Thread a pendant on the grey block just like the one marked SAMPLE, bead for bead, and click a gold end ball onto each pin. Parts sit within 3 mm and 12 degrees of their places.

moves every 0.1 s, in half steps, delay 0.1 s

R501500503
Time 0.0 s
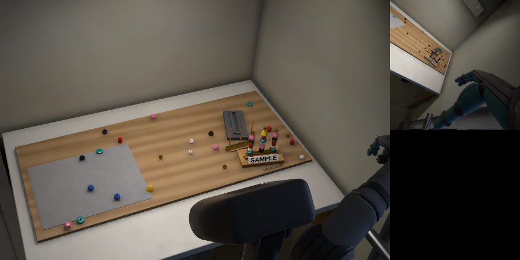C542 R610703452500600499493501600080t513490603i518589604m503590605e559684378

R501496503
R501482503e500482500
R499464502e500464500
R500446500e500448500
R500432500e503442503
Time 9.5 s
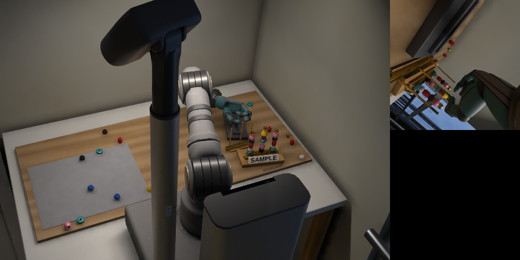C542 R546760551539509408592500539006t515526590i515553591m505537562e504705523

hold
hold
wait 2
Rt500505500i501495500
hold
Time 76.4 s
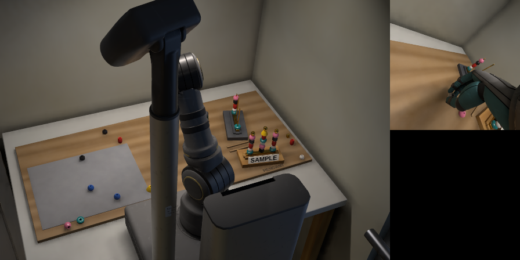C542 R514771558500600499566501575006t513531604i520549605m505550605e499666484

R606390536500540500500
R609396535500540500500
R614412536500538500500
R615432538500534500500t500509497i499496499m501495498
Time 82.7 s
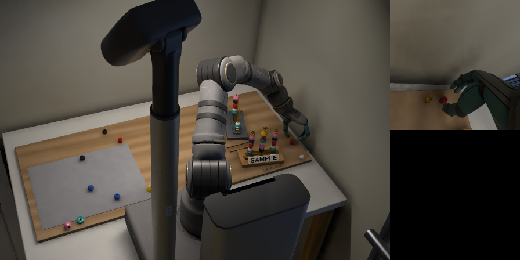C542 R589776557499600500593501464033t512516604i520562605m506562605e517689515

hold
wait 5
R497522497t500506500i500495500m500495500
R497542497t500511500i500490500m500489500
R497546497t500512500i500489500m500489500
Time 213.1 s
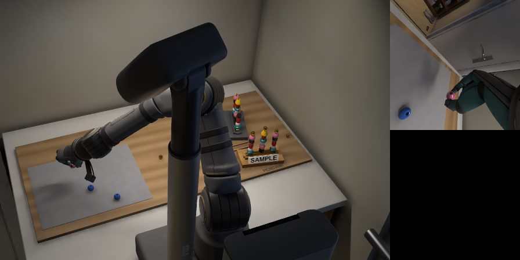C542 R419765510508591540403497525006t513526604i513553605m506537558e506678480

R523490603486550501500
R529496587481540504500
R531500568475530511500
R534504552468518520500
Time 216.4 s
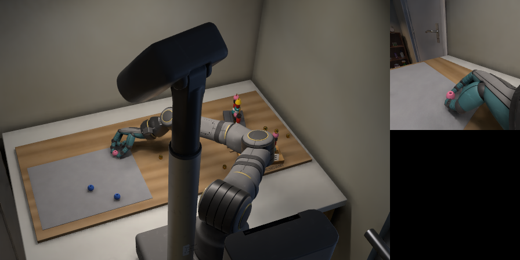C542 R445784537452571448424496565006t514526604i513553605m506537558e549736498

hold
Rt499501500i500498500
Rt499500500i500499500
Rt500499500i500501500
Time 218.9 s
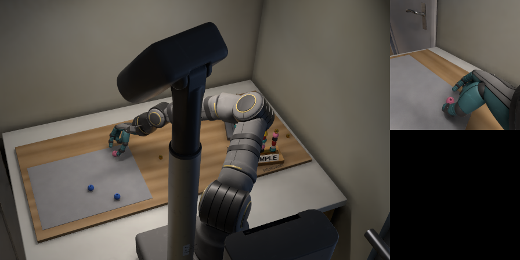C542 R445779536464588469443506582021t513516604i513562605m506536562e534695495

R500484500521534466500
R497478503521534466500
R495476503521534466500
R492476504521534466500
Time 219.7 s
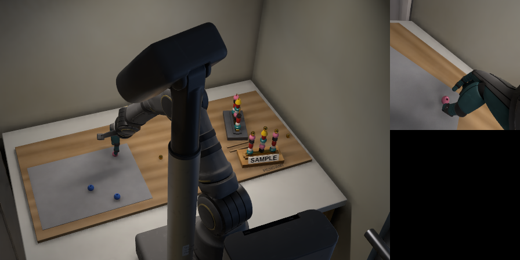C542 R444776537493600495476503597021t513516604i513562605m506536562e493676469

R500498500
hold
hold
hold
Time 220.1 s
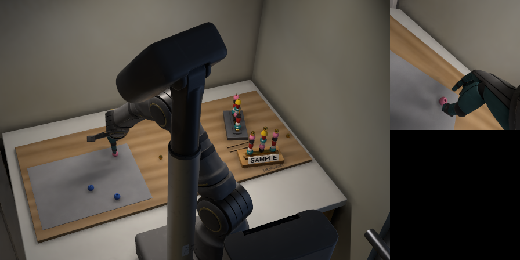C542 R444775537499600500483500599021t513516604i513562605m506536562e491676467

hold
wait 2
Rt500498501i500504501m499500504
Rt500489502i502513502m499501518
Rt500480500i504518501m499519535
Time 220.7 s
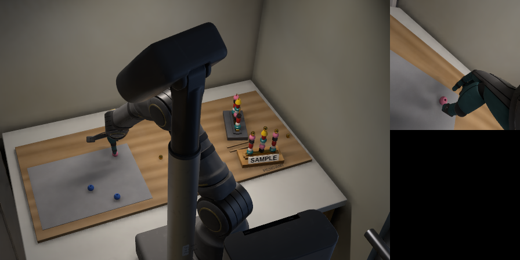C542 R444776537500600500483500599026t512513606i513567606m505536568e491677467

Rt500478498i506521498m500547537
Rt500483497i505515497m501546524
Rm501535508
Rm501517500
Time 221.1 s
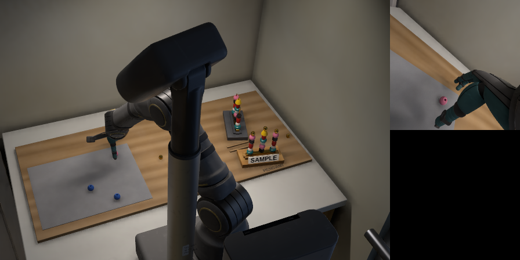C542 R444776537500600500483500599080t512491604i519588604m505582606e491677467

Ri501501500
Rt500502501i501494501m500497500
R502500501t500508501i500487501m500489500
Rt500511501i500486501m500488500
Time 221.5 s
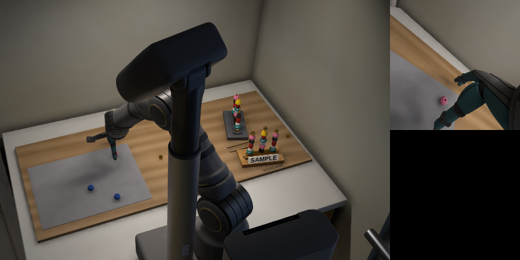C542 R444776537500600500483500599079t512491604i520582605m505584605e491677467

Rt500512501i500488500m500488500
R503500503i500488500m500488500
Rt500506499i500495500m500489500
Rt500503498i500495500m500495500
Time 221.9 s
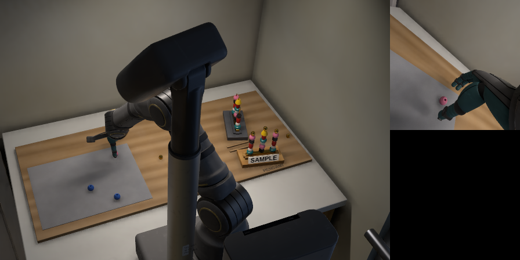C542 R444776537500600500483500599052t512504605i520568605m505569605e491677467

Rt500507499i500497500m500496500
Rt500499500i500499500m500499500
Rt500503500i500497500m500496500
Rt500504500i500499500m500499500
Rt500504500
Rt500501500
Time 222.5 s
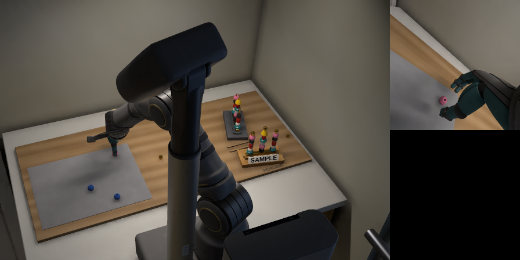C542 R445776537500600500483500599042t512510605i520565605m505565605e491677467

Rt500503500i500498500m500498500
Rt500502500i500501500m500501500
R502500501t500504500i500499500m500499500
R502502501t500501500i500501500m500501500
R503506500
R503508500
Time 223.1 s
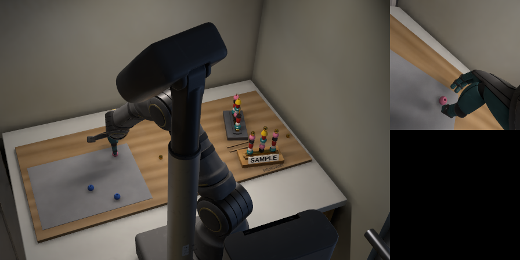C542 R445776537500600500483500599039t512513605i520565605m505565605e491677467

R504510501
R503508503
R502506501
hold
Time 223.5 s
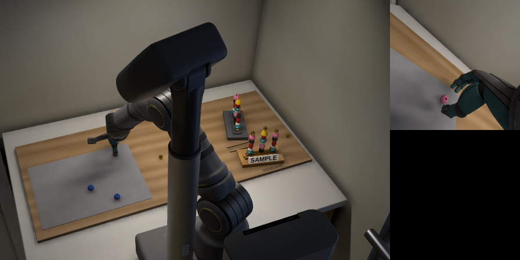C542 R445778537500600500483500599039t512513605i520565605m505565605e490677468

hold
hold
R502518501t500503500i500497500m500497500
R502532501t500509500i500491500m500492500
R502536501t500512500i500488500m500488500
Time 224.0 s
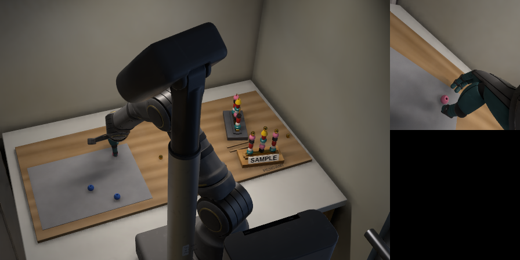C542 R445779537500600500483500599036t512514605i520564605m505563605e488678468

R502528501i500491500m500492500
Rt501505499i500497499m500498499
Rt500501500i500497500m500498500
Ri500499500m500499500
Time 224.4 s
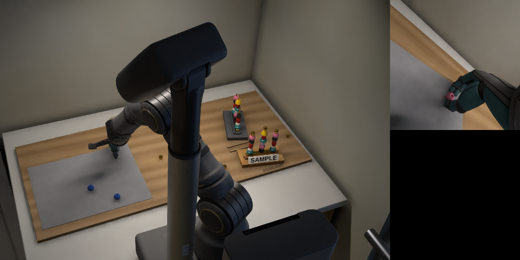C542 R445783537500600500483500599017t513525604i520554605m505555605e486680468

Rt500505499i500497500m500497500
Rt501510497i499494498m500495498
R503496500t501512497i499494498m500494498
R509482502500502500500i499494498
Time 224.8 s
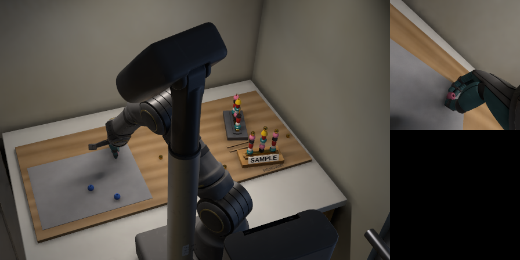C542 R445783537500600500483500599012t513527604i520551605m505553605e486680468

R522464505500504500500
R551452514500516500500t501510497
R583450523500528500500
R611452533500540500500
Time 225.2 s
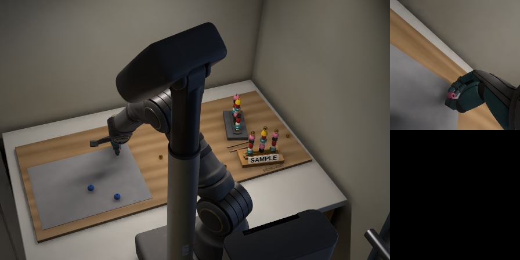C542 R449778538500600500487500599012t513527604i520551605m505552605e491676467

R628454540500546500500
R639456544498548499500
R643456545498550499500
R643458545498550499500t500509497
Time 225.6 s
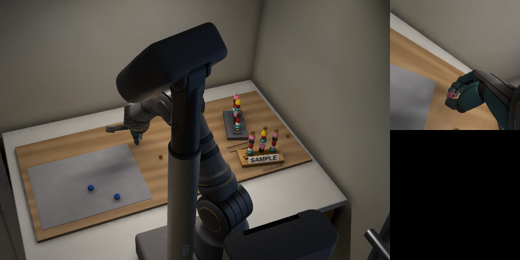C542 R468772544499600500510500599012t513527604i520551605m505552605e498672466

R640458545500552500500
R642458546500552500500
R640458548500552500500
R640458548500550500500
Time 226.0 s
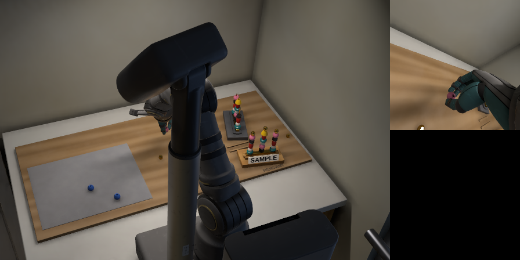C542 R489765550499600500536500593012t512527604i520551605m505552605e504670467

R642458549500550500500
R643458548500550500500
R643458548498552499500e534508528
R642460546498552499500
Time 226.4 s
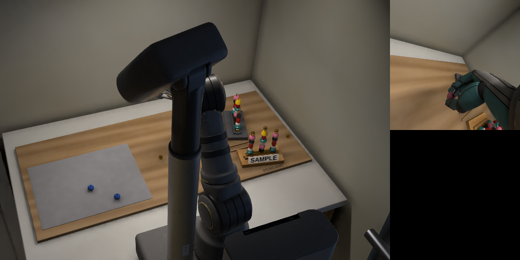C542 R511759558499600500560501580012t512527604i520551605m505552605e509670470

R640462548500550500500
R636462547500548500500
R627464542500546500500
R602474531500536500500
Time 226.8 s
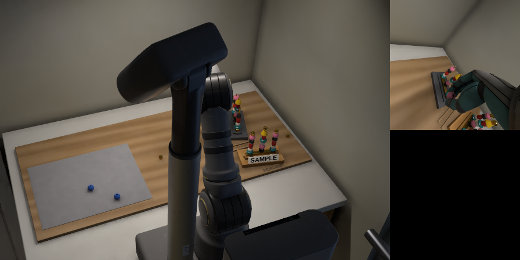C542 R532753565499600500579501562012t512527604i520551605m505552605e514673476

R573486522501526498500t502510497
R542496512
R520500507501508498500
R509500502
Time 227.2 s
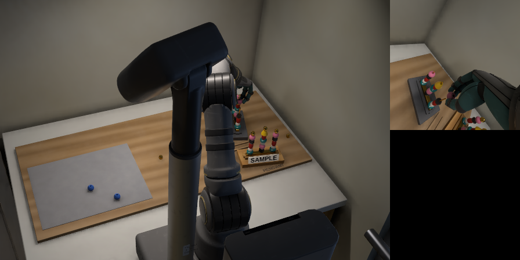C542 R543751568499600500586501550012t513527604i520551605m505552605e515675479

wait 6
R500500500
hold
hold
R493512499496500505500
R488522498494500508500
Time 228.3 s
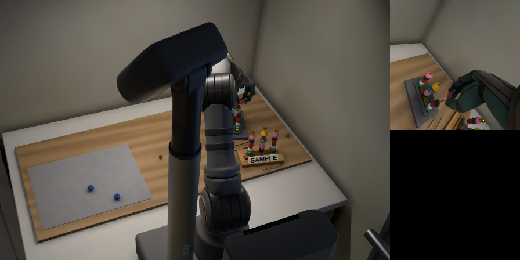C542 R543751568499600500587501549012t513527604i520551605m505552605e515676480

R491526498
R498522499
R504518498
R508514499
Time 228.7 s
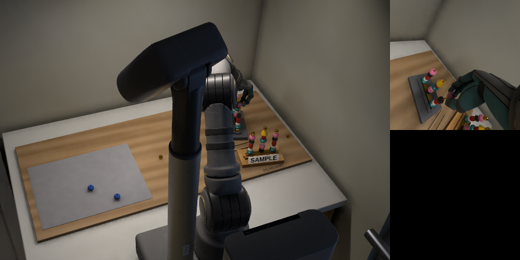C542 R542754568496600497587505549012t513527604i520551605m505552605e516677481

R508512499
R504512501
R502518501
R499526502
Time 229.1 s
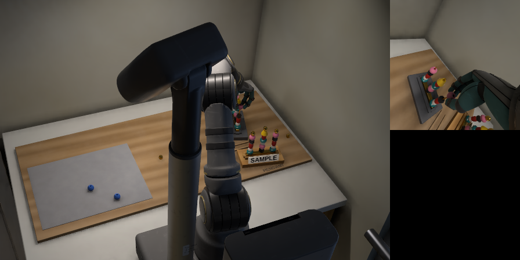C542 R543756567496600497587505549012t513527604i520551605m505552605e516677482

R498530499
R498528499
R498520499
hold
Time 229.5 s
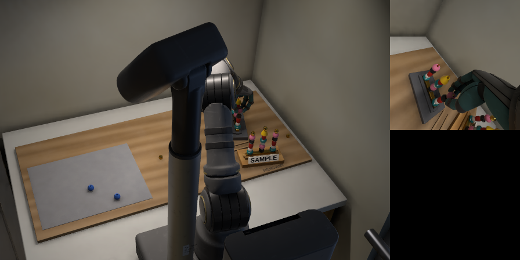C542 R543761567496600497587505549011t513527604i520551605m505552605e515679483

hold
hold
hold
R500498500t501507498i499497499m500496498
Rt500502500i500499500m500499500
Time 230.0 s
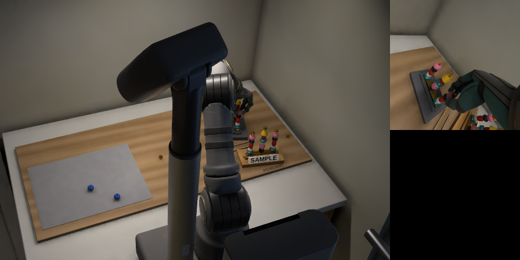C542 R543762567496600497587505549012t513527604i520551605m505552605e515679483

R500496500t500499500i500501500m500501500
Rt500499500i500501500m500502500
Rt500498500i500502500m500502500
R502494501t500498500i500503500m500502500
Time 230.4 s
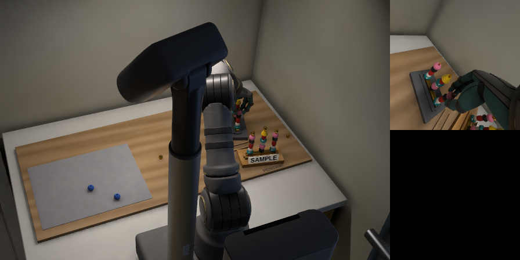C542 R543761567496600497587505549015t513525604i520552605m505553605e515679483

R502476501t500495500i500506500m500505500
R503456503
R513436500500496500500
R525428498500492500500t500498500
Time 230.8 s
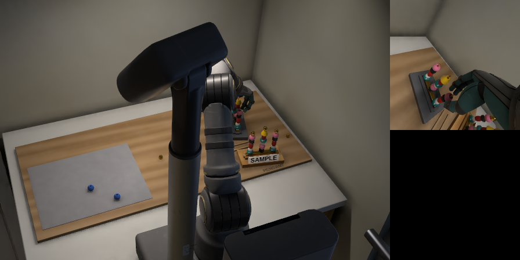C542 R543757568496600498587505549024t513521604i520558605m505558605e516677482

R551446496500480500500
R575470498501466498500
R593494498503456497500
R605506497504450498500
